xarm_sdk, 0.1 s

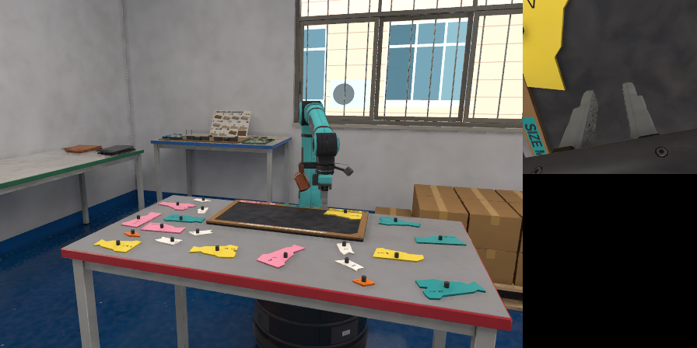R 491 133 66, -1 1 -100, 99 16 -1, 28. Base. Camera 1852 340 477, -93 -31 -21, -31 95 0
arm.set_servo_cartesian([490.7, 133.4, 65.7, -179.7, -0.7, 99.2])
arm.set_gripper_position(220)
base.move(0.0, 0.0, 0.0)

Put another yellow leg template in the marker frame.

arm.set_servo_cartesian([566.7, 78.1, 69.4, -179.7, -0.2, 84.7])
